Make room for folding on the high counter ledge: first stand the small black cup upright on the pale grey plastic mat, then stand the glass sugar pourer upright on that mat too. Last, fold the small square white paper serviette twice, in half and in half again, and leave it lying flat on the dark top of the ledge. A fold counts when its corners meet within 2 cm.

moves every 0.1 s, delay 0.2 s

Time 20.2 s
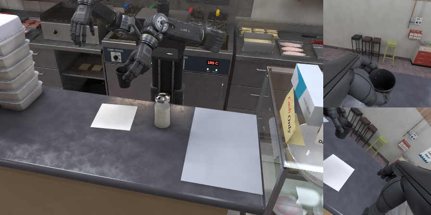C537 R433610501500600500477500403080t513490603i518589604m503589605r489590602l476588586e406593587 L476620452433571480471500596041t513488605i520433605m505435605r491464547l482465543e557620523

L557498479500490500500
L557498478500490500500
L558498477500490500500
L558498476500490500500e519501504
L558499476500490500500
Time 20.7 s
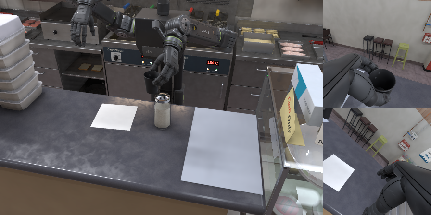C537 R433610501500600500477500403080t513490603i518589604m503589605r489590602l476588586e406593587 L502620441436571470457499590041t513488605i520433605m505435605r491464547l482465543e568622524

L556503476500490500500
L554508476500489500500t500488498
L552515475499489500500
L550520475499489500500
L549525476499490499500
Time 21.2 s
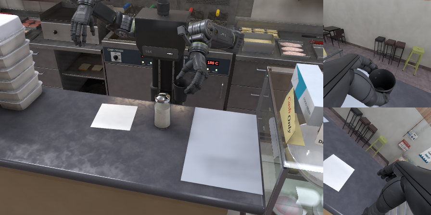C537 R433610501500600500477500403080t513490603i518589604m503589605r489590602l476588586e406593587 L524623429441571461445499583041t513488605i520433605m505435605r491464547l482465543e575623524

L546529478500490499500
L543536480500491499500e506514499
L538542481500492500500
L530549485500494500500
R500499502 L521553490
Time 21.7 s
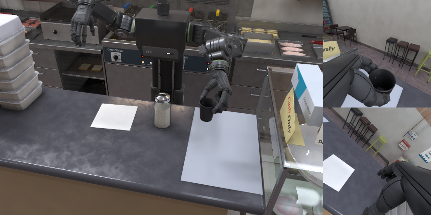C537 R433610501500600500477500403080t513490603i518589604m503589605r489590602l476588586e406593587 L540635420446571455435500576041t513488605i520433605m505435605r491464547l482465543e579629524

L513553495
L507548499
L503537501
L500526502
L499515502
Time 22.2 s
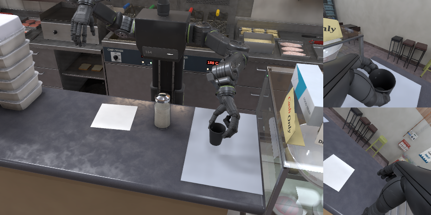C537 R433610501500600500477500403080t513490603i518589604m503589605r489590602l476588586e406594587 L546655417447571453433500574041t513488605i520433605m505435605r491464547l482465543e583639524

hold
hold
hold
hold
hold
hold
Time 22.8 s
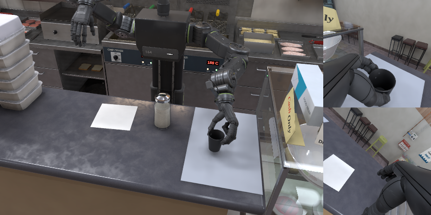C537 R433610501500600500477500403080t513490603i518589604m503589605r489590602l476588586e406594587 L546659417447571453433500574041t513488605i520433605m505435605r491464547l482465543e583641524

L499499502
L498499502
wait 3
L500503502
L500507502
L500509502e499501500
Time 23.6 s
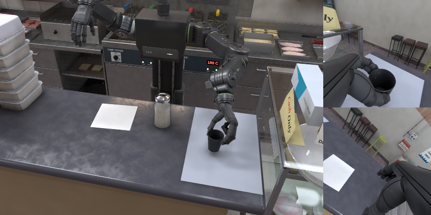C537 R433610501500600500477500403080t513490603i518589604m503589605r489590602l476588586e406594587 L545659417447571453433500574041t513488605i520433605m505435605r491464547l482465543e583641524

L501508502
L501506502
L500504502
hold
hold
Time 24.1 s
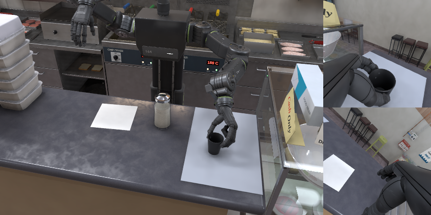C537 R433610501500600500477500403080t513490603i518589604m503589605r489590602l476588586e406593587 L546663417447571453433500574041t513488605i520433605m505435605r491464547l482465543e584641524

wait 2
L500500502t500494499i500503500m500503499
Lt500501500i500501500m500501500
Li500499500m500499500
Lt500501500i500498500m500498500
Lt500501500i500497500m500497500
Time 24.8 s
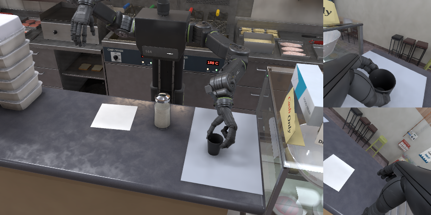C537 R433610501500600500477500403080t513490603i518589604m503589605r489590602l476588586e406593587 L546663417447571453433500574044t512490604i520433605m505434605r491464547l482465543e584642524

Lt500502500i500497500m500497500
Lt500508500i500492500m500491500r500500502l500502502
Lt500513500i500487500m500487500r500501503l500501502
Lt500514500i500486500m500485500r500502506l500502505
Li500492500r500500504
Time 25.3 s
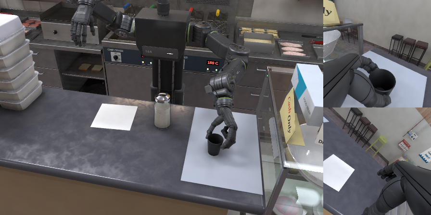C537 R433610501500600500477500403080t513490603i518589604m503589605r489590602l476588586e406593587 L546663417447571453433500574055t512494605i520426605m505427606r491464548l482466544e584642524

Lr500500503l500500503
Lr500500502l501500501
Ll501500501
Lr500500502
Ll500500501
Lr500500501l500500501
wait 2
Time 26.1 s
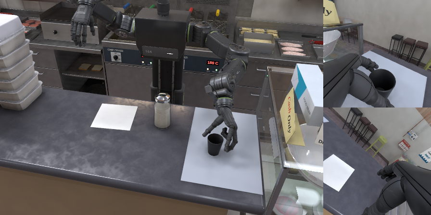C537 R433610501500600500477500403080t513490603i518589604m503589605r489590602l476588586e406593587 L546663417447571453433500574079t512506604i520415606m506414605r491466555l482467550e584642524

L506492505t500504499i500496499m500496500
L511483508
L516473514
L518465520
L512461525
L504459529500502500500
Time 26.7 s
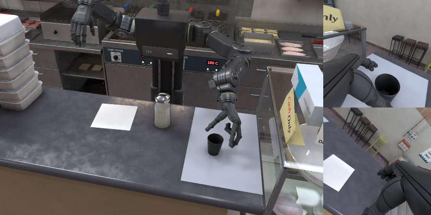C537 R433610501500600500477500403080t513490603i518589604m503589605r489590602l476588586e406593587 L551655421448571453433500574080t512510603i520411604m506411606r491466555l482467550e589639527

L491462530500504500500
L481465531500506500500
L473470532500507500500e507487506
L468473533500508500500
L465477534500508500500
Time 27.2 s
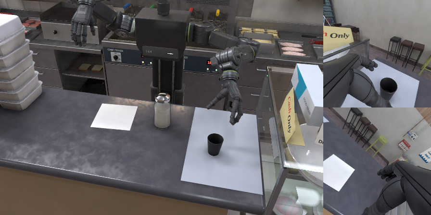C537 R433610501500600500477500403080t513490603i518589604m503589605r489590602l476588586e406593587 L547642431445571455437500577080t512510603i520411604m506411606r491466555l482467550e596635531

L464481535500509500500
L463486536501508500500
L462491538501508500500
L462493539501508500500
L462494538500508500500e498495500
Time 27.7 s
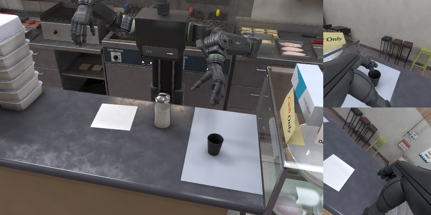C537 R433610501500600500477500403080t513490603i518589604m503589605r489590602l476588586e406593587 L533635445441571461445500584080t512510603i520411604m506411606r491466555l482467550e597632532

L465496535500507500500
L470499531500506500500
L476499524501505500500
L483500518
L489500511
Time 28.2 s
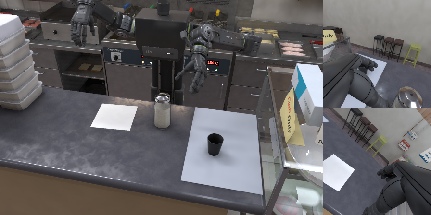C537 R433610501500600500477500403080t513490603i518589604m503589605r489590602l476588586e406593587 L520633458438571466453500588080t512510603i520411604m506411606r491466555l482467550e596630532

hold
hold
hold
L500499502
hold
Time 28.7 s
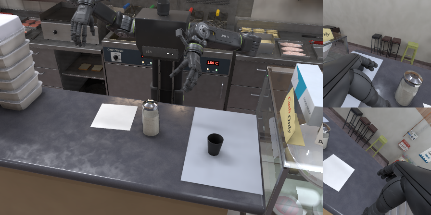C537 R433610501500600500477500403080t513490603i518589604m503589605r489590602l476588586e406593587 L517634461438571468454500589080t512510603i520411604m506411606r491466555l482467550e596630532

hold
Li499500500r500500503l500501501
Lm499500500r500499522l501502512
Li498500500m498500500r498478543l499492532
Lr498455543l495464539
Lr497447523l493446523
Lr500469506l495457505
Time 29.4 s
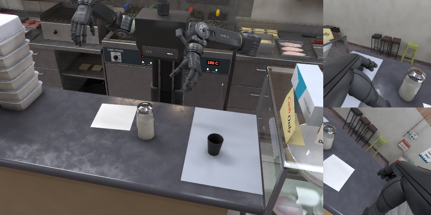C537 R433610501500600500477500403080t513490603i518589604m503589605r489590602l476588586e406593587 L517633461437571468454500589080t512510603i518411604m504411606r490458590l483466574e596630532

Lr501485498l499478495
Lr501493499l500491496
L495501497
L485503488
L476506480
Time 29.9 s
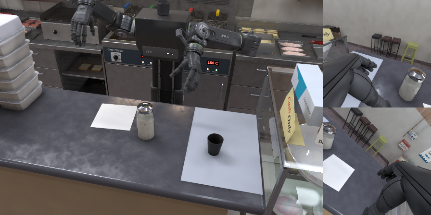C537 R433610501500600500477500403080t513490603i518589604m503589605r489590602l476588586e406593587 L517634461437571468454500589080t512510603i518411604m504411606r490411603l476414587e595630531

L471508475
L470508474e467499485
L470507474499500501500
L471506474
L470507475
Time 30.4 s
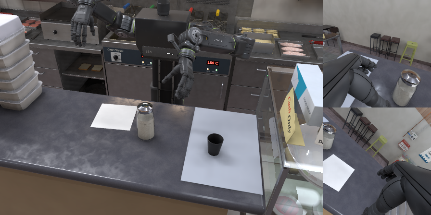C537 R433610501500600500477500403080t513490603i518589604m503589605r489590602l476588586e406593587 L507636452438572469454499589080t512510603i518411604m504411606r490410603l476412586e584630526

L474506480
L483504487
hold
hold
L501499502
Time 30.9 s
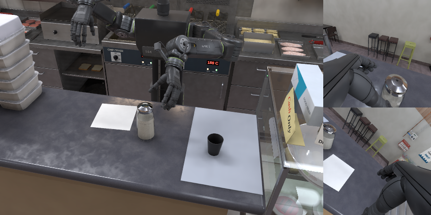C537 R433610501500600500477500403080t513490603i518589604m503589605r489590602l476588586e406593587 L497639443437571468455499589080t512510603i518411604m504411606r490410603l476412586e573630522

hold
L500500501
L497504499
L493508497
L489513495
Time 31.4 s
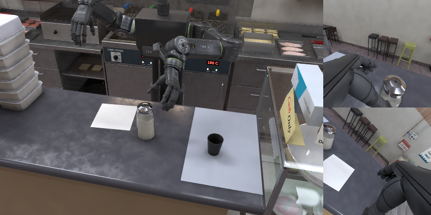C537 R433610501500600500477500403080t513490603i518589604m503589605r489590602l476588586e406593587 L496639443437571468454500589080t512510603i518411604m504411606r490410603l476412586e572631522

L487517494
L485520494
L486521494
L486520494e484506497
L489517494
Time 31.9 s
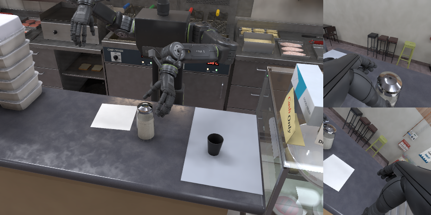C537 R433610501500600500477500403080t513490603i518589604m503589605r489590602l476588586e406593587 L492645441437571468454499589080t512510603i518411604m504411606r490410603l476412586e567634521

L491512496
L494509499
hold
hold
hold
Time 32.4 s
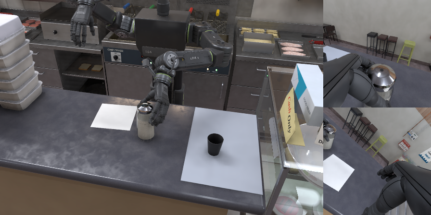C537 R433610501500600500477500403080t513490603i518589604m503589605r489590602l476588586e406593587 L487652438437571468454500589080t512510603i518411604m504411606r490410603l476412586e563635520

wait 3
L501499501
hold
hold
L501500501t500498501i500503501m500503500r500503500l500502501
Lt500496501i500505501m500505500r500505500l500503502
Lt500496501
Lt500495501i500505500m500504500r500504499
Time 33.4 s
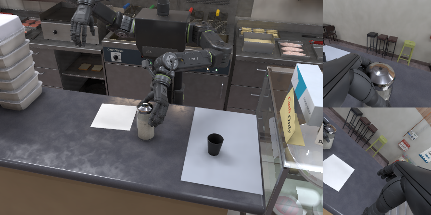C537 R433610501500600500477500403080t513490603i518589604m503589605r489590602l476588586e406593587 L487652438437571468454500589080t512509604i518414605m504413605r490413603l476414587e563635520

L501499502i500505500m500504500r500504499l501503502
Lm500504500r500504500l501504502
Li500504500m500505500r500506500
Li500504500m500505500r500506500l500503501
Lt500498500i500504500m500505500r500505500l500504502
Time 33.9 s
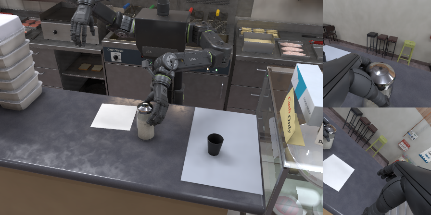C537 R433610501500600500477500403080t513490603i518589604m503589605r489590602l476588586e406593587 L487652438437571468454500589071t512504605i518421605m504419605r490419602l477418589e563635520

Lt500498499i500504500m500505500r500505500
Lt500497500i500504500m500505500r500505500l500505502
Lt500497500i500504500m500505500r500505500
Lt500496500i500504500m499500500r500505500l500505501
Li500499500m500499500r500505500l500505500
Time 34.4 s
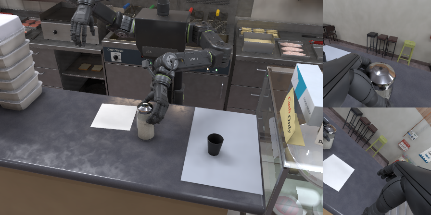C537 R433610501500600500477500403080t513490603i518589604m503589605r489590602l476588586e406593587 L487652438437571468454500589061t513501605i518427605m504426606r490428602l477424591e563635520

Li500499500r499500500
Lt500497500r500499500l500503500
Lt500497500l500504500
Lt500497500l500505500
Lt500497500
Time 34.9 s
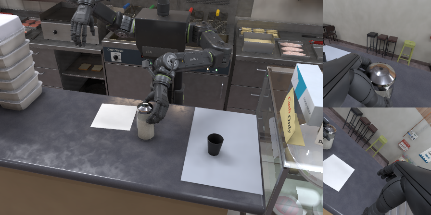C537 R433610501500600500477500403080t513490603i518589604m503589605r489590602l476588586e406593587 L487652438437571468454500589057t513496605i518427605m504425606r489429602l477431592e563635520

Lt500500499l500496500
Lt500489500i500506500m500503500r500502500
Lt501477497i500512499m500507499r500503500
Lt502470495i500516499m500509499r500504500
Lr500505500
Lt502469493i499518497m500511498l500503500
hold
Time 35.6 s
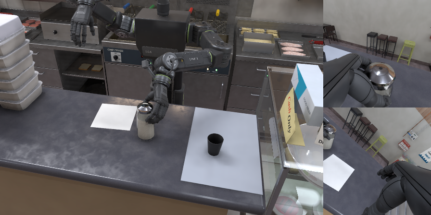C537 R433610501500600500477500403080t513490603i518589604m503589605r489590602l476588586e406593587 L487652438437571468454500589052t513492605i518429606m504426605r489429602l477430592e563635520

hold
Li499517498r501505500
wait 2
L502491501500500500500
L504483501
L510475502
L518471504500499500500
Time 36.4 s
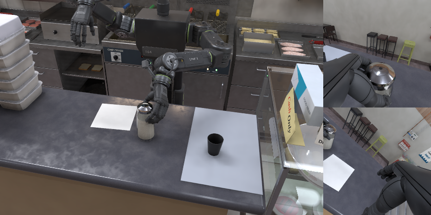C537 R433610501500600500477500403080t513490603i518589604m503589605r489590602l476588586e406593587 L487651438437571468455500589051t513492605i518429605m503427605r489429602l477433592e563635520

L528473507500498500500
L536479510500497500500
L540485510500497500500
L542490510500497500500e532497508
L542492510500496500500
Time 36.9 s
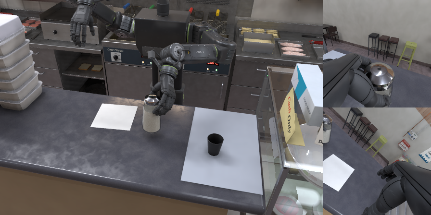C537 R433610501500600500477500403080t513490603i518589604m503589605r489590602l476588586e406593587 L496642439438571467452500588051t513492605i518429605m503427605r489429602l477433592e571632522

L541493511500496500500
L541493511500496500500
L541494510500497500500
L542496508500497500500
L543499506500497500500e528502513
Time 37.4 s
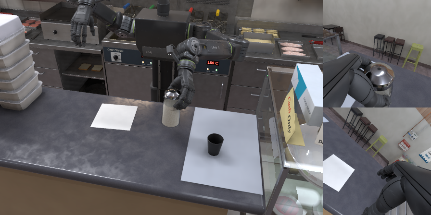C537 R433610501500600500477500403080t513490603i518589604m503589605r489590602l476588586e406593587 L513640442440571463448500585051t513492605i518429605m503427605r489429602l477433592e585632526

L544500505500497500500
L543500505500497500500
L543499505500497500500
L541500505500497499500
L541501504500497499500
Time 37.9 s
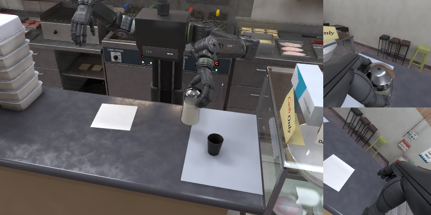C537 R433610501500600500477500403080t513490603i518589604m503589605r489590602l476588586e406593587 L531640444441570461444500583051t513492605i518429605m503427605r489429602l477433592e597633532

L541502503500497500500
L541504503500497500500
L540506503500497500500
L533511503e515504513
L525515502
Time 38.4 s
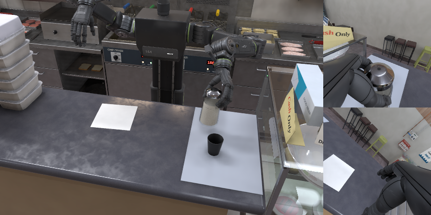C537 R433610501500600500477500403080t513490603i518589604m503589605r489590602l476588586e406593587 L547641444443571458441500581051t513492605i518429605m503427605r489429602l477433592e606636538

L515515502
L508512502
L502508503
hold
hold
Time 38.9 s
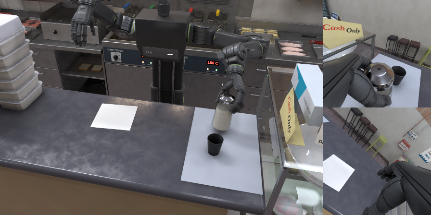C537 R433610501500600500477500403080t513490603i518589604m503589605r489590602l476588586e407594587 L556647444443571458440500580051t513492605i518429605m503427605r489429602l477433592e610638541

hold
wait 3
L498497502
hold
hold
L499497503t501470493m501510499r501505499
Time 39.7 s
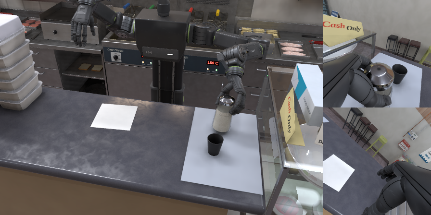C537 R433610501500600500477500403080t513490603i518589604m503589605r489590602l476588586e407594587 L556648444443571458440500580051t513492605i518429605m503427605r489429602l477433592e610638541

hold
hold
hold
L499499501502500499500
L499500501505500497500
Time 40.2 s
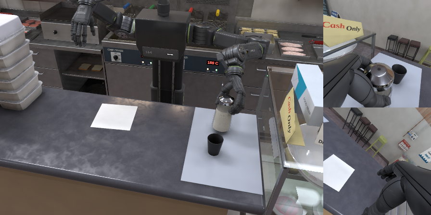C537 R433610501500600500477500403080t513490603i518589604m503589605r489590602l476588586e407594587 L556648444443571458440500580051t512492604i518429605m503427605r489429602l477433592e610638541

L499503500506500497500
L498504500505500497500
L498504501
L499503502
L500502502
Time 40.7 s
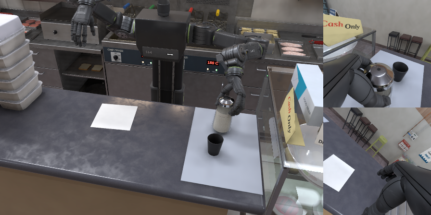C537 R433610501500600500477500403080t513490603i518589604m503589605r489590602l476588586e407594587 L556650443446575462440497580051t512492604i518429605m504427605r489429602l477433592e608637539

L499501502
hold
Lt503469494
hold
hold
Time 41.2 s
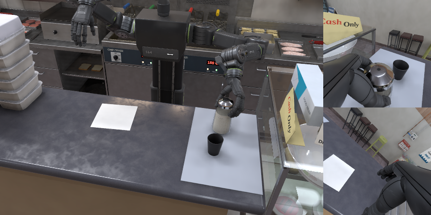C537 R433610501500600500477500403080t513490603i518589604m503589605r489590602l476588586e407594587 L555651444446575462440497580051t512492604i518429605m504427605r490429602l477433592e608638539

hold
L500500502
hold
hold
L499500501
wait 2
L499501501t502484499i499508500m500505500r500503500
Lt499500500i500501500m500501500r500500501
Lt500501500i500499500m500499500r500499500l500499500
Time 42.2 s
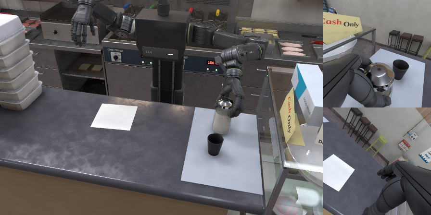C537 R433610501500600500477500403080t513490603i518589604m503589605r489590602l476588586e407594587 L555651444446575462440497580052t512493605i518430605m504427605r490429602l477433592e608638539

Lt500501500i500498500m500498500r500498500l500498500
Lt500501500i500497500m500497500r500497500l500497500
Lt500501500i500497500m500497500r500497500
Lt500508499i500492500m500492500r500492500l500492499
Lt500513499i500488500m500487500r500489500l500488497
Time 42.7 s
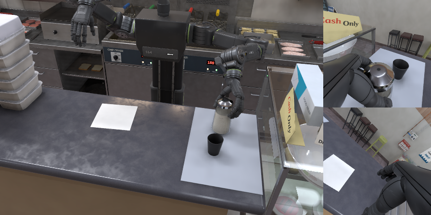C537 R433610501500600500477500403080t513490603i518589604m503589605r489590602l476588586e407594587 L555652443446575462440497580058t512496605i518426605m504424605r490426602l477430592e608638539

Lt500514499m500488500r500488500l500487495
Li500493499l500491496
Li500496499r500494500l500494497
Ll500495497
hold
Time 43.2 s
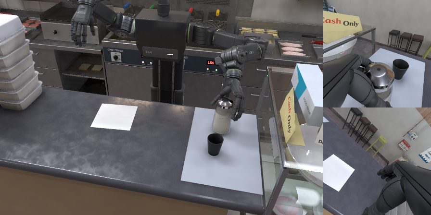C537 R433610501500600500477500403080t513490603i518589604m503589605r489590602l476588586e407594587 L555652443446575462440497580080t512511603i518412605m504410606r490412602l477415587e608638539

Lt501500501
hold
hold
Lt500499500
hold
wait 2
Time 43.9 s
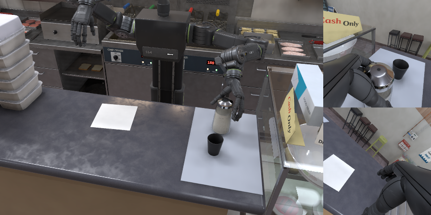C537 R433610501500600500477500403080t513490603i518589604m503589605r489590602l476588586e407594587 L555652443446575462440497580080t513510603i518411604m504410606r489410602l477414587e608638539

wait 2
L502496503
L512484507
L521469513
L521457521500501500500
L513451527499504500500
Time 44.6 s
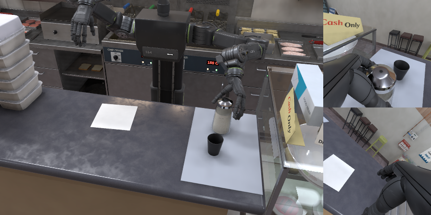C537 R433610501500600500477500403080t513490603i518589604m503589605r489590602l476588586e407594587 L558648445446575462440497580080t513510603i518411604m504410606r490410602l477413586e609637541

L502451531498509499500e509486512
L494455530497513499500
L493468523497512499500
L495482513
hold
